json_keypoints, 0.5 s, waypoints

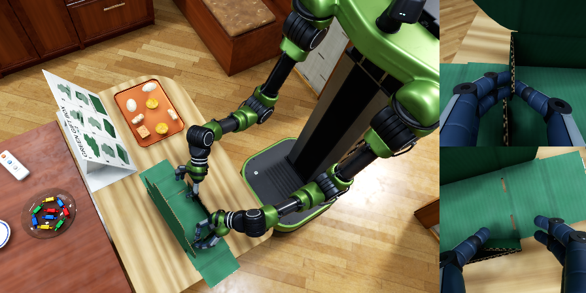R 637 -78 68, 42 -5 -91, -11 -99 0, 61, tips 0 -41 146, 12 37 147, -12 37 147. L 694 126 42, 79 0 -61, 0 -100 0, 0, tips 0 5 142, 12 -10 146, -12 -8 145. Base. Camera 846 356 1319, -29 -36 -88, -85 53 7
{"right": {"points": [586.5, -71.8, 176.9, 641.1, -37.3, 68.0, 632.3, -117.7, 68.1], "thumb": [0.0, -40.5, 145.8], "index": [11.5, 37.4, 147.0], "middle": [-11.5, 37.4, 147.0]}, "left": {"points": [599.3, 125.7, 115.5, 694.5, 115.9, 42.3, 694.4, 135.9, 42.3], "thumb": [0.0, 5.2, 142.3], "index": [11.5, -9.8, 145.9], "middle": [-11.5, -8.1, 145.0]}, "base": [0.0, 0.0, 0.000]}

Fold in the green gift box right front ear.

{"right": {"points": [580.7, -66.9, 179.0, 635.4, -30.6, 70.0, 626.3, -114.4, 70.2], "thumb": [0.0, -43.0, 146.0], "index": [11.5, 38.5, 147.1], "middle": [-11.5, 38.4, 147.0]}, "left": {"points": [594.8, 124.6, 96.3, 692.9, 114.2, 27.2, 693.0, 134.2, 27.2], "thumb": [0.0, -15.5, 129.3], "index": [11.5, 9.9, 136.0], "middle": [-11.5, 11.4, 135.5]}}
